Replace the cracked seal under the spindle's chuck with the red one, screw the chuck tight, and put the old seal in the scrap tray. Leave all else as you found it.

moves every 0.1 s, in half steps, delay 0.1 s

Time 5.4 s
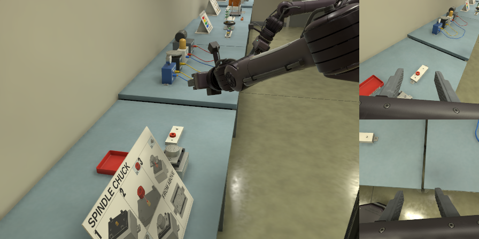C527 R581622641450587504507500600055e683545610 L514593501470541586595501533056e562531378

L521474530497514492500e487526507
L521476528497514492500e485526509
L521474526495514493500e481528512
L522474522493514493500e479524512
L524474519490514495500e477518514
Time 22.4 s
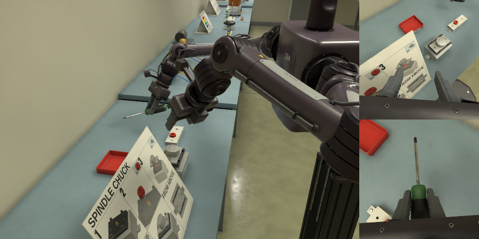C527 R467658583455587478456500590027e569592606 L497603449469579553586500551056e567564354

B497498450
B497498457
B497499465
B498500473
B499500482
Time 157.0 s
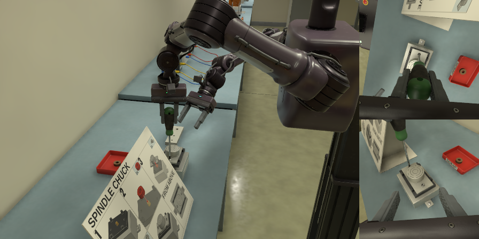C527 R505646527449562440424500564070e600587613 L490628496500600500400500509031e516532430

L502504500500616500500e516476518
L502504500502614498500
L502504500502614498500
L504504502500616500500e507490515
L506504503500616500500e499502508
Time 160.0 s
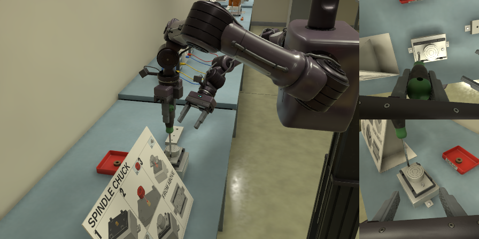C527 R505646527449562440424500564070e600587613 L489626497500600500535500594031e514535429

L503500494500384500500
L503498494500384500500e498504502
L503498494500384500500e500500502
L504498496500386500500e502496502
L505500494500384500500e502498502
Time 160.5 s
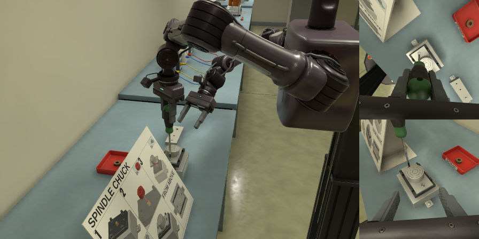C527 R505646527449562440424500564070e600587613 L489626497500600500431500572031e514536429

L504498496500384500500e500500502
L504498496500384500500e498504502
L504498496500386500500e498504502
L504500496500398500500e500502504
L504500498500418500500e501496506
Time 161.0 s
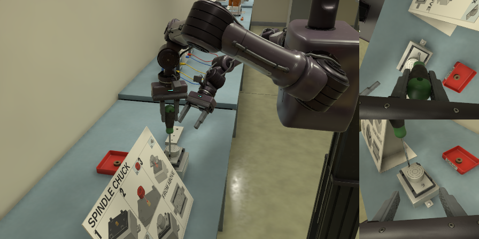C527 R505646527449562440424500564070e600587613 L490626496500600500405500470031e514535428

L504508498500452500500
L504514498
L502510498
L502504496
hold
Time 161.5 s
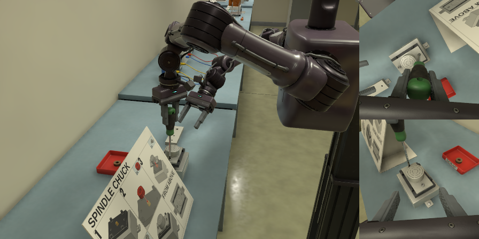C527 R506646527449562440424500564070e600587613 L490628497500600500424500435031e514536429

hold
L500504496500548500500e505490509
L500504496500598500500
L500504498500614500500e513478513
L500504498500614500500
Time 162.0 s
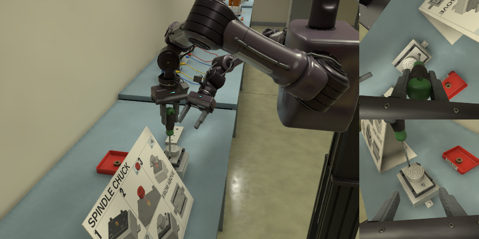C527 R506646527449562440424500564070e600587613 L490628496500600500406500466031e515534429

L500504500500614500500e514476518
L500504500500616500500
L500504500500616498500
L502504500502616498500
L504504500502616498500e507492511
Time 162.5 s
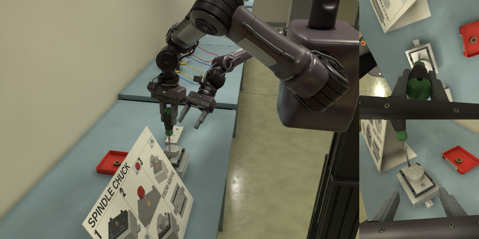C527 R506646527449562440424500564070e600587613 L489628497500600499426500568031e519527434

L504504502502614498500e499502506
L504504502500614498500e497504506
L506504501500616498500e497502506
L506504501502616498500e496506502
L506504499502616498500e494508499
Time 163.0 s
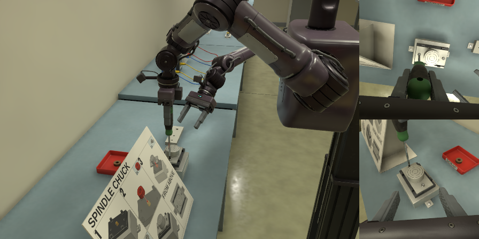C527 R505646527449561440424500564070e600587613 L489628498499600499526501597031e521524436

L508504499500614498500e498506504
L508504499500614498500e498504504
R502498498 L508504499500616498500e498504504
L506504497500616496500e499502506
L506504497500614496500e498504504
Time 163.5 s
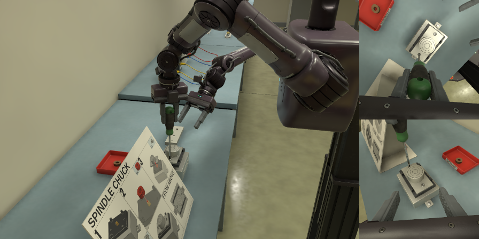C527 R506646527449562440424500564070e600587613 L490628498499600500598501521031e521524435

L509504495500614498500e494506501
L509504495500616498500e496504504
L507502495498608498500e496506504
L504494496498566498500
L504486496500516498500
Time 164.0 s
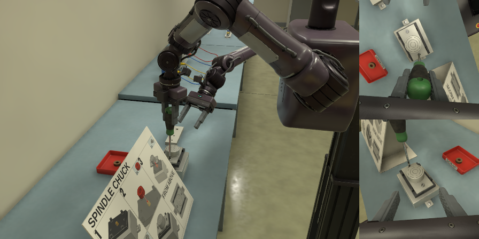C527 R506646527449562440424500564070e600587613 L491628498499600500566501425031e521524435

L502486496500456498500
L500492498500406500500
L500498500500386500500
L498498500500386500500
L498498498500386500500
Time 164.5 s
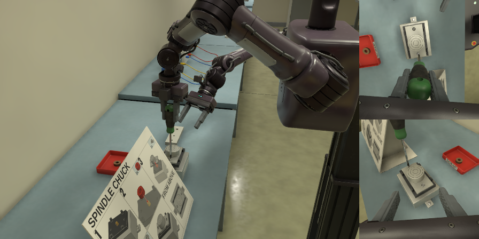C527 R506646527449562440424500564070e600587613 L491626498500600500594500466031e519528433

L498498498500384502500
L500498496500384502500e490518499
L500498496500384500500
L500498496500386500500
L499500494500384500500e494510501
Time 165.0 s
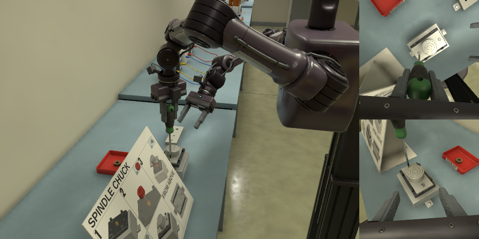C527 R506646527449562440424500564070e600587613 L490626498500600500572500569031e515534430

L501500494500384500500e500500502
L502498496500386500500e502498502
L503498494500384500500e498504500
L503498494500384500500e500500500
L505500494500384500500e500500502
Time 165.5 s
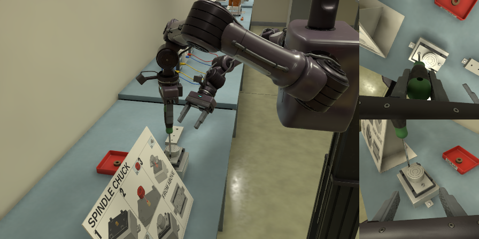C527 R506646527449561440424500564070e600587613 L489626497500600500469500595031e514536429

L505498494500384500500e500502502
L505498494500384500500e502498502
L504498496500384500500e498502502
L504498496500384500500e498502504
L504500496500388500500e498504502
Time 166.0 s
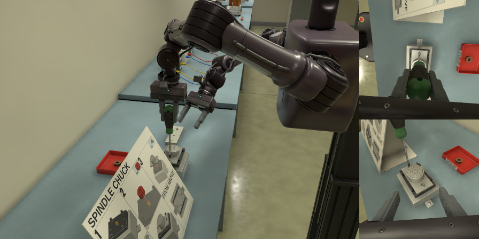C527 R505646527449561440424500564070e600587613 L490626497500600500401500514031e514535428

L506498499500400500500e502498504
L504500498500416500500e502498504
L504508498500450500500
L502516498
hold
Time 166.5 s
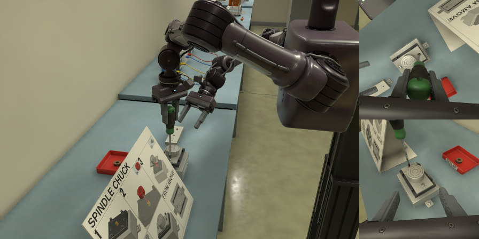C527 R506646527449562440424500564070e600587613 L491627497500600500423500436031e514536429

L502504496
hold
hold
L502504496500550500500
L500504496500598500500e509480511
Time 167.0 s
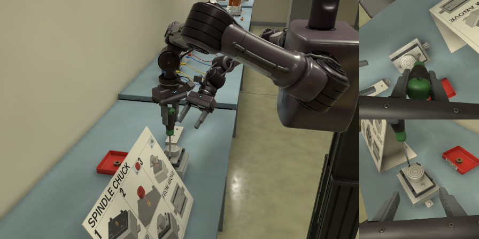C527 R506646527449562440424500564070e600587613 L490628497500600500420500440031e514536429

L500504496500614500500
L500504498500616500500e515476516
L500504500500616500500
L500504500500612500500
L502504500500592498500e513480515
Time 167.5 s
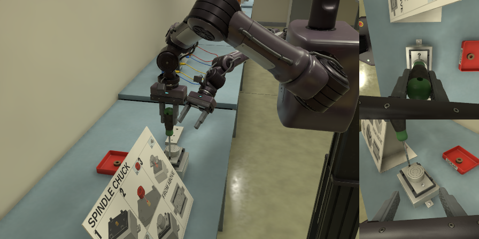C527 R506646527449562440424500564070e600587613 L490628496500600499409500541031e517530432

L502504500502572498500
L504504500502564498500
L504504500502562498500
L504504500502562498500e498502504
L504504500502562498500
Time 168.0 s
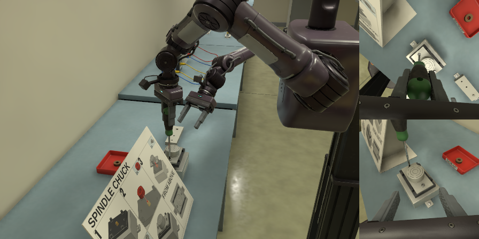C527 R506646527449562440424500564070e600587613 L489628497499600499454500589031e521525435

L504504500502564498500e496506502
L506504501502564498500e494510499
L506504501500564498500
L506504501500564498500e498504504
L506504499502564498500
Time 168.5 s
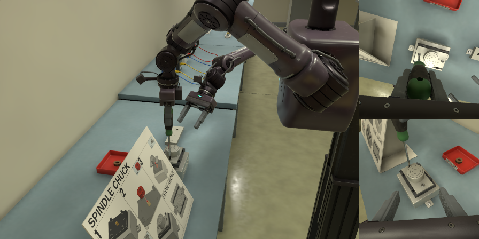C527 R506646527449562440424500564070e600587613 L489628497499600499509501600031e521525435

L506504499502566498500
L506504499500566498500e496506504
L506504501500564498500
L506504499500550496500e496506504
L506504499500536498500
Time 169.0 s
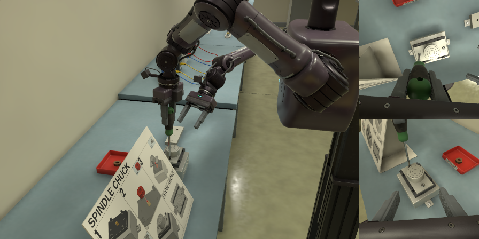C527 R506646527449562440424500564070e600587613 L489628498499600500559501581031e521524435

L506504499500530498500
L506504499500528498500
L506504499500528498500e492510501
L506504499500528498500
L506504497500528498500
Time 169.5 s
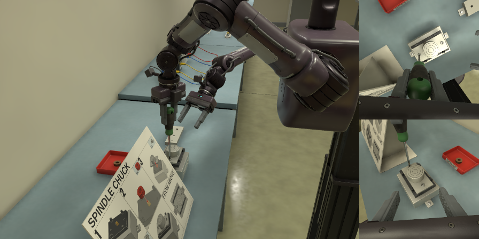C527 R506646527449562440424500564070e600587613 L489628498499600500574501567031e521525435

L502498498500496500500
hold
hold
hold
L502498496
hold
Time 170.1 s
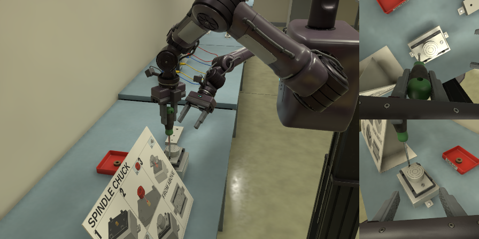C527 R505646527449562440424500564070e600587613 L489628498499600499574501567031e520525435

L502492496
L502484498
L502478498
L502476498500490500500
L502472498502452500500
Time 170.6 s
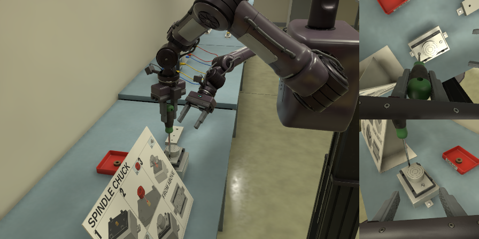C527 R505646527449562440424500564070e600587613 L489625498499600500574501567031e521524435

L502470500502416498500
L505472507502402498500e492512501
L508478517500402500500e491512511
L509486527500400500500e486520521
L511496533500400500500e485526527
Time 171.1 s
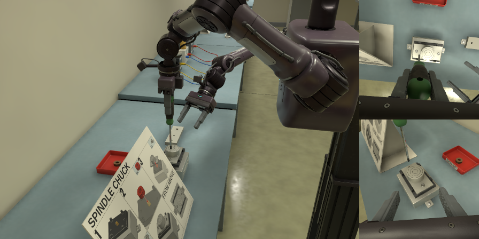C527 R505646527449562440424500564070e600587613 L490618500500600500510500600031e520526433

L514500538500400500500e487526533
L514498538500400500500e496512538
L512498537500400500500e502504538
L513498535502400500500e502506536
L511502529502400500500e503504530
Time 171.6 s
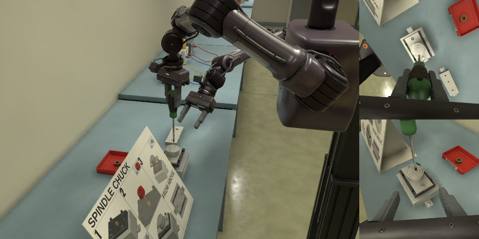C527 R505646527449562440424500564070e600587613 L493618511500600500423500564031e518530442

L508506521502400500500e499510526
L507514511502400498500e496514518
L504522502500400498500e493520511
L502524498500400500500e489522509
L502522498500410500500e491516505
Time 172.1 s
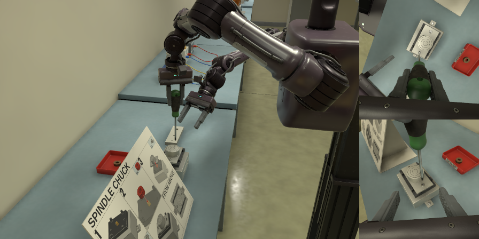C527 R506646527449562440424500564070e600587613 L495621517500600500404500473031e518533447

L502512498502448500500e495508506
L504502498502484500500
hold
L502498496500500500500
hold
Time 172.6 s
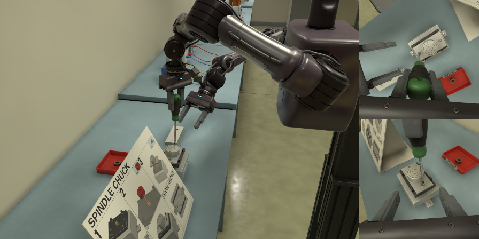C527 R506646527449562440424500564070e600587613 L495624517500600501424500435031e516535447

L503502494
L503506494
L502508496
L502508496
L502508496
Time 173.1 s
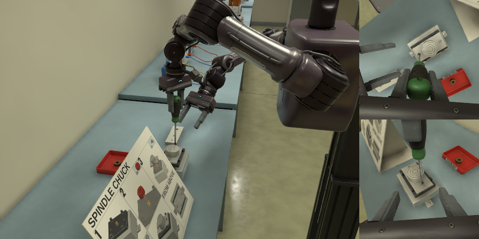C527 R506646527449562440424500564070e600587613 L495626517500600501424500435031e516535446

L502508496
L500506496
hold
hold
L502504496498508500500
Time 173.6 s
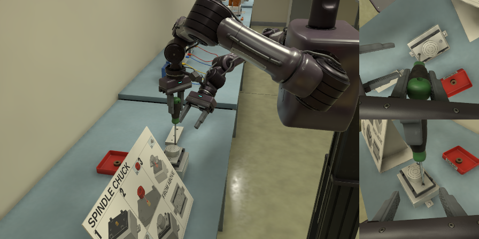C527 R506646527449562440424500564070e600587613 L495627517500600501424501435031e515536446

L500504496498548502500
L500504498498590502500e515482516
L500504498500610502500
L500504498500614502500e520474518
L498504500500614500500
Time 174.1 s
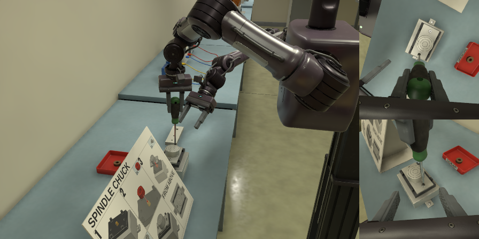C527 R506646527449562440424500564070e600587613 L494627517500600500400500498031e518533448

L500504500500614500500e524474520
L500504500500616502500
L502504500500616502500
L502504500500614500500
L502504500500614500500e505498511
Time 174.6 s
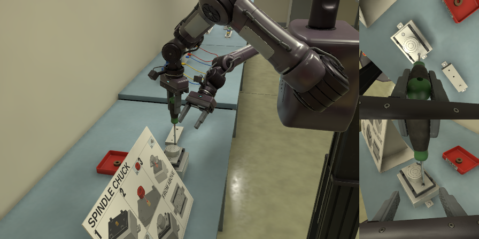C527 R506646527449561440424500564070e600587613 L493627517500600500452500588031e525525452

L504504500500614500500e497506506
L504504500500614500500e497506506
L504504500500614500500e497506506
L504504498500614500500e497506506
L504504498500614500500e497506506
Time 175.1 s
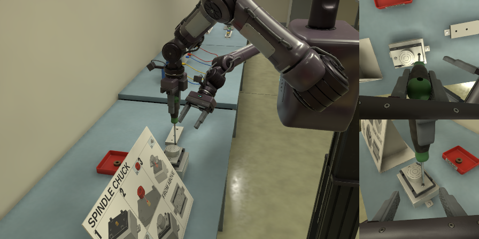C527 R506646527449562440424500564070e600587613 L494627518499600500556500583031e526524454

L506504499500616500500e497506506
L506504499500614500500e497506506
L506504497500614500500e497506506
L506504497500614500500e497504506
L506504497498614500500e501502508
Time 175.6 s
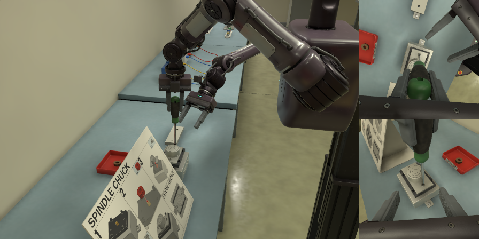C527 R506646527449562440424500564070e600587613 L494627518499600501599501489031e526524454

L505504494498616500500e503502508
L505502494500608500500e498504502
L505494494500566500500
L502486496500514500500
L500486498500454500500
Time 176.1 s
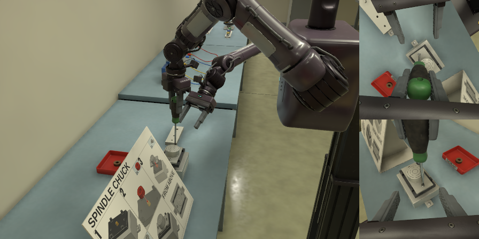C527 R505646527449562440424500564070e600587613 L495627518499600501559501419031e527523453

L500494500500406500500
L500498498500388498500
L498498498500386500500
L498498498500384500500
L500498496500384500500
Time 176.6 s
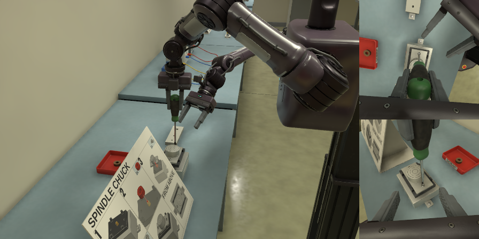C527 R505646527449562440424500564070e600587613 L494626518500600500600500498031e522528451

L500498496500386500500
L500500496500386500500e484526496
L498500496500384500500
L501498494500384500500e492516499
L503498494500386500500e498506502
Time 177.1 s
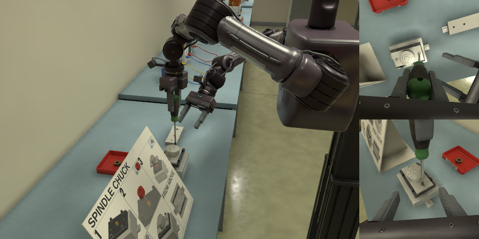C527 R506646527449562440424500564070e600587613 L494626518500600500545500589031e516536449

L503498494500386500500e500502500
L503498494500384500500e498504500
L503498494500384500500e496506500
L503498494500384500500e500500500
L505500494500384500500e502498502
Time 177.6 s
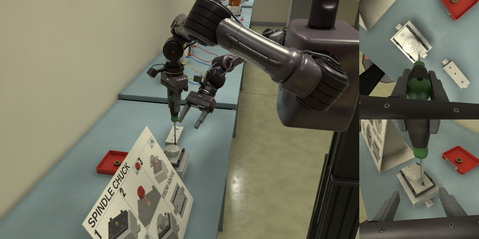C527 R506646527449562440424500564070e600587613 L494626517500600500439500580031e515537447

L507498495500384500500e498506502
L506498497500384500500e500504502
L506498497500384500500e502500504
L504498498500388500500e500502504
L504498498502400500500e502498504
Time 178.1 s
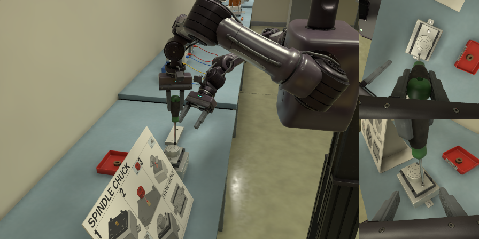C527 R506646527449562440424500564070e600587613 L495626517500600500402500480031e516536447

L504500498502416500500e502500504
L504508496500452500500
L502516498500484500500
L502512498
hold
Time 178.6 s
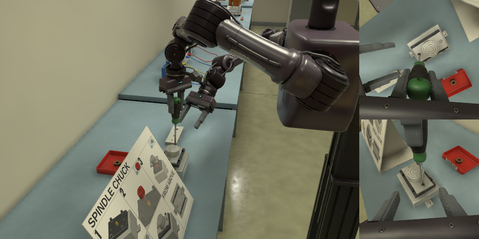C527 R506646527449562440424500564070e600587613 L495627517500600500424500435032e515537447

hold
hold
L500504496500550500500
L498504496500598500500e513480511
L498504496500614500500
L498504498500616502500
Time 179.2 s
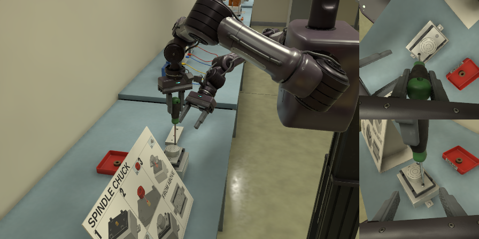C527 R506646527449562440424500564070e600587613 L494627517500600500406500466031e517535448

L500504498500614502500e520474518
L500504500500614502500
L500504500500616500500
L500504500500616500500e524476520
L500504500502616500500
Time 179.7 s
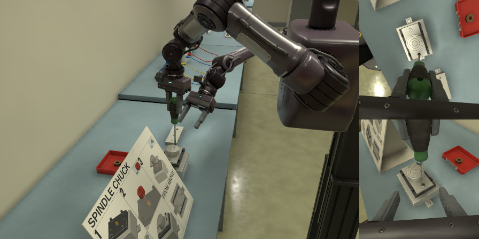C527 R506646527449562440424500564070e600587613 L494627517500600500426500568031e522528451

L502504500502616502500e515488514
L504504500500616502500e503500510
L502504500500614500500e497506506
L502504500500614500500e496508504
L504504500500616500500e498506504
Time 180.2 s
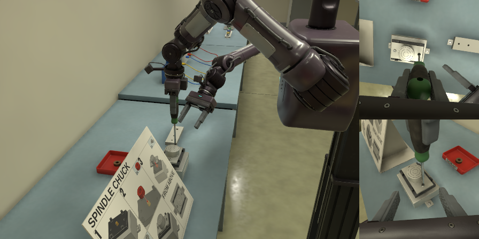C527 R506646528449561440424500564070e600587613 L493628518500600500526500597031e526524454

L504504498502616500500e498504504
L504504498502614500500e498504502
L506504499500614500500e498506504
L506504499500616500500e499504506
L504504496500616500500e500502504
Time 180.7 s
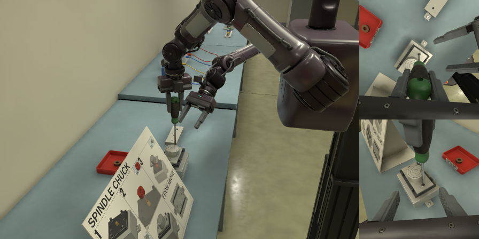C527 R506646527449562440424500564070e600587613 L494628518499600500598501522031e526524454

L504504496500614500500e498504502
L505504494500614500500e498504502
L505502494500608500500e502500502
L503494494500568500500
L502486496500516500500
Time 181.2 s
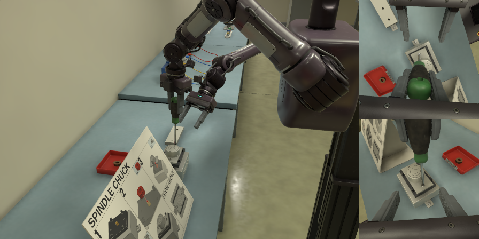C527 R506646527449562440424500564070e600587613 L495628518499600500566500425031e527523454

L500486498500454500500
L500492500500406500500
L500498498500388500500
L498500498502386500500
L498498498502384500500
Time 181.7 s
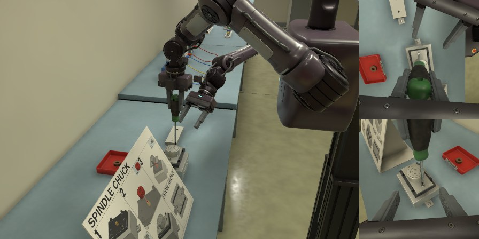C527 R506646527449562440424500564070e600587613 L495626518500600500594500465031e524526452

L500498496500384500500
L500498496500386500500
L500500496500386500500e486522499
L498498496500384500500
L500498496500384500500
